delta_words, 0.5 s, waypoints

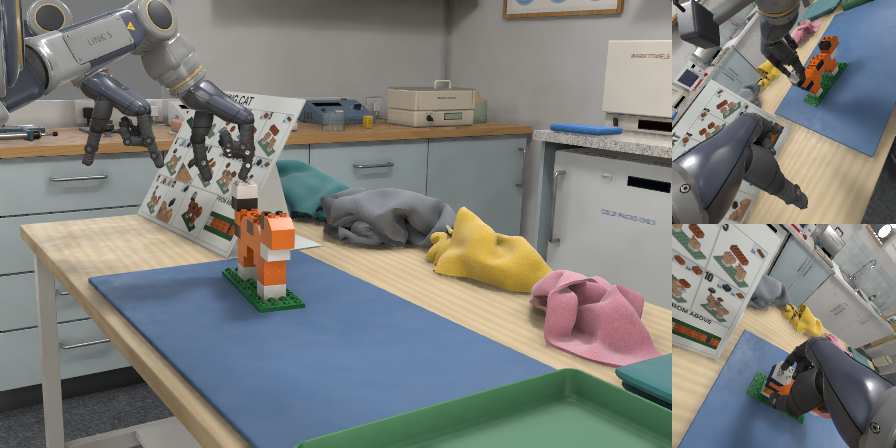R -161 170 1116, 0 100 0, 92 0 39, 24, tips 15 20 124, 15 74 126, 6 43 75, -10 40 66, -21 39 59. L -333 168 1205, -1 100 0, -100 -1 -1, 69, tips 15 12 123, 15 -101 125, 7 -43 74, -10 -40 66, -21 -39 59. Base. Camera 338, 0 22 98, 100 -2 0

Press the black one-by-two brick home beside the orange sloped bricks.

R down 3 near 1 open 1t500500500i500500500m500500499r500500501l500500500 L right 0 close 1t500500499i500496498m500500500r500500500l500500500 B500500500
